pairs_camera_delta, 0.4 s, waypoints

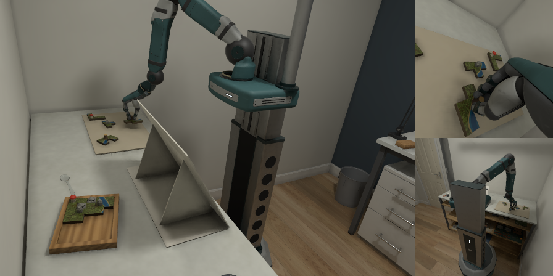R -363 -102 1391, -10 90 42, -96 -20 20, 7, tips 15 30 124, 22 52 126, 4 53 125. Base. Camera 584, 10 -90 -42

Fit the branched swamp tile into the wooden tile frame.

position x=+0 y=-4 z=-2 rotation rx=+0.0 ry=+0.1 rz=-0.1 grip=-7 thumb thumb_x=+1 thumb_y=+5 thumb_z=-1 index index_x=-1 index_y=-4 index_z=-1 middle middle_x=+0 middle_y=-1 middle_z=+0 | base forward=+0 left=+0 turn_left=+0.0
